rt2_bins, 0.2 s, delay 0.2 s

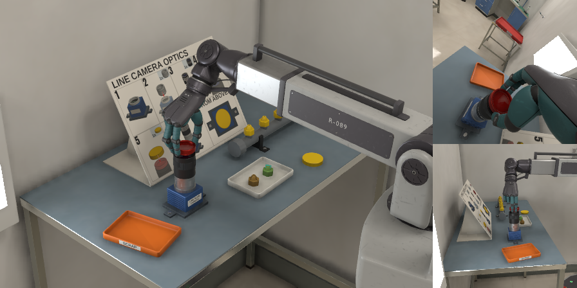R 646 -9 179, 0 0 -100, 29 96 0, 45, tips 15 15 122, 24 76 123, 6 75 123, -8 29 64, -17 31 57. Camera -174 1270 1079, 43 -75 -51, -87 -50 1

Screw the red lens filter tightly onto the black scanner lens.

0 129 128 127 128 128 126 171 128 128 128 128 128 128 128 128 128 128 128 128 128 128 128
